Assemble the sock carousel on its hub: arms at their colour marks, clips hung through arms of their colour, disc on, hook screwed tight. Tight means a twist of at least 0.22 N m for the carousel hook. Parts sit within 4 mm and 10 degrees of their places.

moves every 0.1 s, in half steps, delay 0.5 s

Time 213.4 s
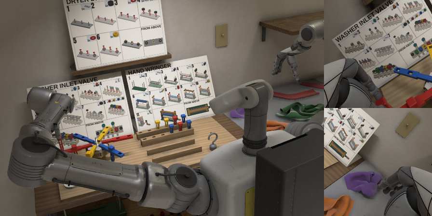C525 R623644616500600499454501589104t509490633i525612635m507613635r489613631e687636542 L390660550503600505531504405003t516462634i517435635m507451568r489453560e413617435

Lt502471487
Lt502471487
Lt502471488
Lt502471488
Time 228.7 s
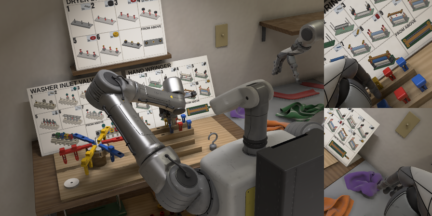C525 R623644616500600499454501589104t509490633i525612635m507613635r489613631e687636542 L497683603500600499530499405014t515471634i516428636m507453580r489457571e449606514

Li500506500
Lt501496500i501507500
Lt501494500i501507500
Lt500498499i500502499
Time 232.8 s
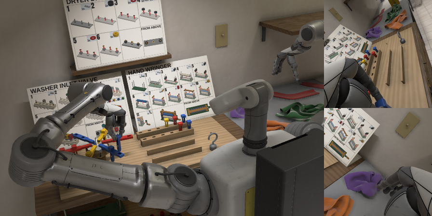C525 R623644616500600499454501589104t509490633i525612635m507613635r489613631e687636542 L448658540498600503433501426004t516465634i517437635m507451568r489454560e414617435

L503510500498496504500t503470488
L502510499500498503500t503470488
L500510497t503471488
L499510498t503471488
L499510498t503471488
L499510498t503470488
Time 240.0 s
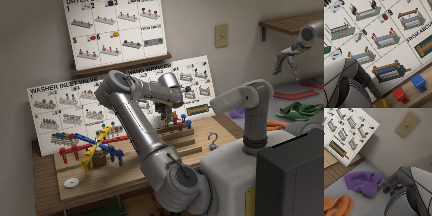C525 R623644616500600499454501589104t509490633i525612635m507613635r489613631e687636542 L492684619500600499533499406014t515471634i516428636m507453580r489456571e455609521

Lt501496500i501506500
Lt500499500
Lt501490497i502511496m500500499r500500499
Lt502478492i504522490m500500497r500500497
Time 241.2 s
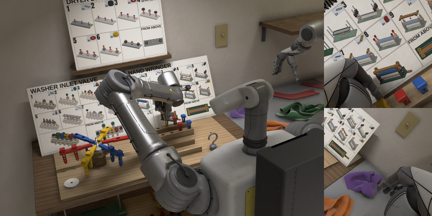C525 R623644616500600499454501589104t509490633i525612635m507613635r489613631e687636542 L492681619500600499533499406004t516465634i518437635m507453576r489456567e455609520

L422472472498464501500t504471488i505529486m500499497r500499498e492484481
L424484468500464503500t504471488
L426488464500464503500t504471488i505529486m500499498r500498499
L422490462500462503500t504471488m500499499
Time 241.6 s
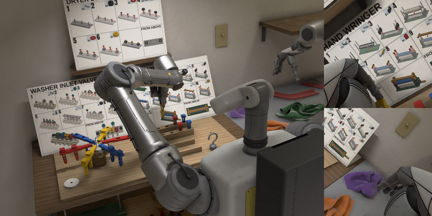C525 R623644616499600499454501589104t509490633i525612635m507613635r489613631e687636542 L486663617500600500541500409004t516465634i518437635m507453572r489456563e456600515

L418494463500462503500t504471488e492494486
L419496465500464503500t504471488e493494488
L422496465498464504500t504471488
L421500468498462504500t504471488
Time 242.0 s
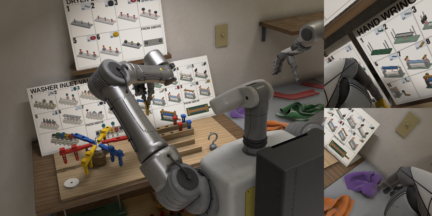C525 R623644616500600499454501589104t509490633i525612635m507613635r489613631e687636542 L470658611499600500563500423004t516465634i517437635m507452568r489454561e453596509

L419506472498462501500t504471488
L421512471498462501500t504471488
L425510470498464504500t504471488e495508504
L439508474498472504500t504471488e499506506
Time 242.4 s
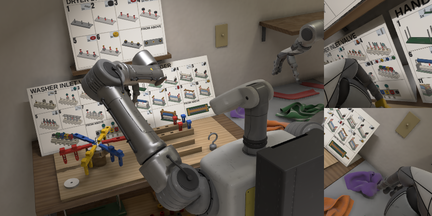C525 R623644616500600499454501589104t509490633i525612635m507613635r489613631e687636542 L453656604498600499582501443004t516465634i518437635m507451567r489453560e450594504

L461506482498482501500t504471488
L480504490498490501500t504471488
Lt504471488
Lt504471488
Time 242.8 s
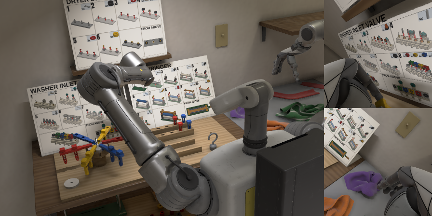C525 R623644616500600499454501589104t509490633i525612635m507613635r489613631e687636542 L436658598498600498595502468004t516465634i518437635m507451567r489453560e447596503

Lt505471488
L499500496t505471488
L498502494502494496500t505471487
L495502494503490495500t505471487
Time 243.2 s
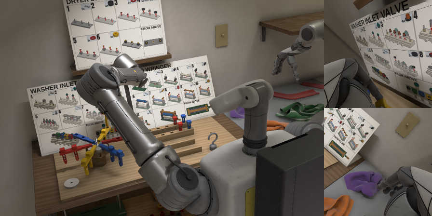C525 R623644616500600499454501589104t509490633i525612635m507613635r489613631e688636542 L429659595497600496598502479004t516465634i518437635m507451567r489453560e446597503

L496504495502494496500t505471488
L498508497t505471488
L498508497
L499508496
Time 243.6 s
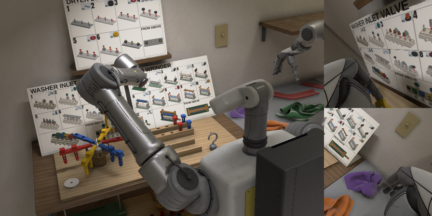C525 R623644616500600499454501589104t509490633i525612635m507613635r489613631e687636542 L429659595497600496598502480004t516464634i518437635m507451567r489453560e446597503

L499510496
L499510496
hold
hold
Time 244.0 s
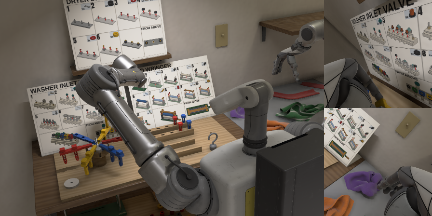C525 R623644616500600499454501589104t509490633i525612635m507613635r489613631e687636542 L429661595500600497599500483004t516464634i518437635m507451567r489453560e445597503

hold
L500524497
L500548497
L498550497e497518515
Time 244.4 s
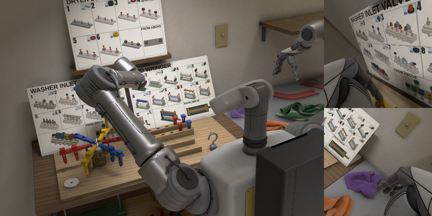C525 R623644616500600499454501589104t509490633i525612635m507613635r489613631e687636542 L429663595500600497599500483004t516464634i518437635m507451567r489453560e445598503

L498536497
L499520496
L499510496t504478492i503522491
L498504497t501492498i501508498
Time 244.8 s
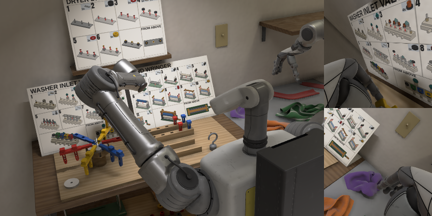C525 R623644616499600499454501589104t509490633i525612635m507613635r489613631e687636542 L429667595500600497599500483004t516464634i518437635m507451567r489453560e444599504

Lt500501500i501500500
Li501500500
Li500500499
Lt500500499i500499500
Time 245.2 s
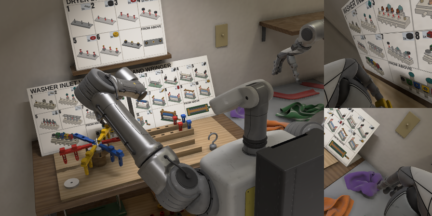C525 R623644616500600499454501589104t509490633i525612635m507613635r489613631e687636542 L428674595500600497599500483004t516464634i518437635m507451567r489453560e443602505

Lt500502500i500498500
Lt499505500i499494500m500501503r500502503
Lm500501505r500503507
Lt500502501m500501508r500503507
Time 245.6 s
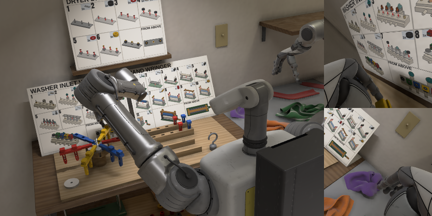C525 R623644616500600499454501589104t509490633i525612635m507613635r489613631e687636542 L428674595500600497599500483008t516467634i518435636m507451567r489453560e443602505

L500494497m499500505r500501506
L500474497m499499504r500500504
L506456498500502500500t500499500m500500502r500500503
L535454503500514500500m500500502
